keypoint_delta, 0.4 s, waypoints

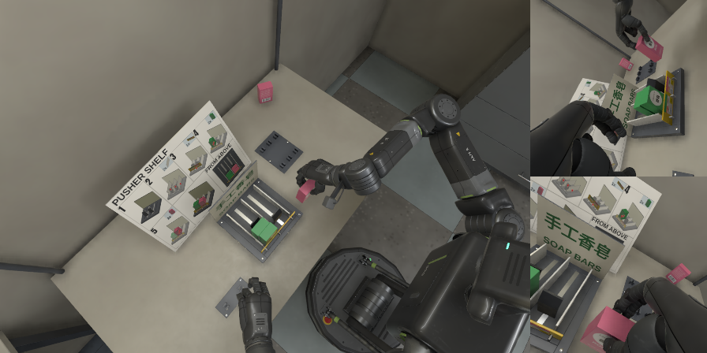R 134 832 295, -9 99 -10, -73 0 69, 24, tips 15 27 124, 22 66 125, 5 66 125, -10 43 56, -22 42 51. L -30 805 -18, -29 90 31, -10 30 -95, 39, tips 15 -19 124, 24 -74 125, 6 -74 125, -10 -40 66, -21 -39 60. Base. Camera 995, 0 93 37, 100 0 0

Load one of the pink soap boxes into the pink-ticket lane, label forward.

R443489423491501509511501488t503535485i498480493m500483493r500500500l500500500 L500500500500499499500499499t500500500i500501500m500499500r500500500l499500500 B500500500
